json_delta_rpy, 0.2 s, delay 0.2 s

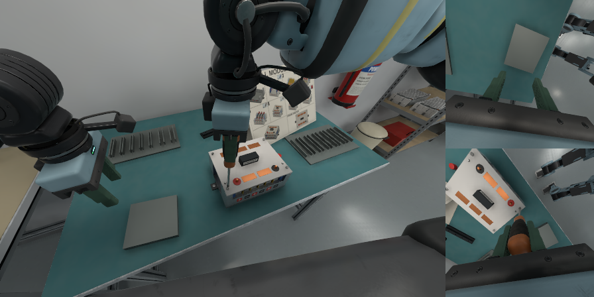R 385 -60 255, -2 -1 -100, -96 26 2, 29. L 372 195 193, -1 0 -100, -98 -21 1, 52. Base. Head -9 47. Camera 186 -12 477, 67 -10 -73, -15 -99 0

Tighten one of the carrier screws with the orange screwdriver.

{"right": {"position": {"x": 1.1, "y": 0.5, "z": 0.1}, "rotation": {"roll": 0.2, "pitch": -0.1, "yaw": 24.9}, "grip": 0.00}}
